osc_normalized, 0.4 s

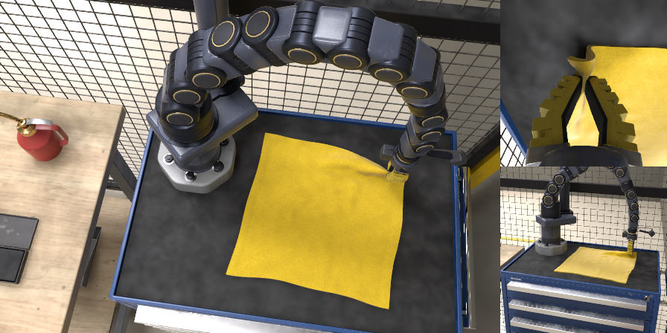R 287 299 43, 0 1 -100, 64 -77 0, 0. Camera 390 -151 954, -30 22 -93, 60 80 0

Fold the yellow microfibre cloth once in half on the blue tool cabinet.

[0.293, -0.293, 0.147, 0.000, 0.000, 0.000, 1.00]
